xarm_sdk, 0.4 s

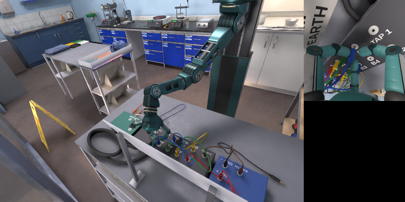R 694 -92 900, 6 22 -97, -98 -15 -9, 22, tips 0 -19 136, 17 10 136, -17 10 136. Base. Camera 1043 224 1503, -59 -54 -60, -59 79 -12
arm.set_servo_cartesian([693.8, -92.3, 900.1, -174.7, 12.1, -80.2])
arm.set_gripper_position(126)
arm.move_thumb(0.0, -19.5, 136.2)
arm.move_index(16.6, 9.6, 136.2)
arm.move_middle(-16.6, 9.6, 136.0)
base.move(0.0, 0.0, 0.0)

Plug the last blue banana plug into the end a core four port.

arm.set_servo_cartesian([696.0, -89.1, 901.5, -178.7, 3.0, -79.1])
arm.set_gripper_position(127)
arm.move_thumb(0.0, -19.5, 136.1)
arm.move_index(16.8, 9.8, 136.3)
arm.move_middle(-16.2, 9.6, 136.0)
base.move(-0.1, 0.0, 0.0)
